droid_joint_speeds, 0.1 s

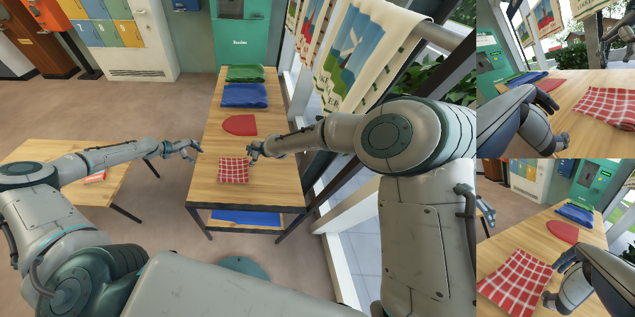R joints 128 -8 23 93 6 -1 3, 566 74 904, -14 28 -95, 96 26 -7, 45, tips 15 18 122, 21 77 123, 4 77 123, -13 77 119, -28 79 107. L joints 102 76 44 86 7 -34 -64, 551 339 864, 8 -48 -87, -92 31 -26, 44, tips 15 -18 122, 21 -77 123, 4 -77 123, -12 -77 119, -28 -79 107. Torso joints 834. Camera 122 18 1482, 59 15 -79, 25 -97 0

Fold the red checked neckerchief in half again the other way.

done
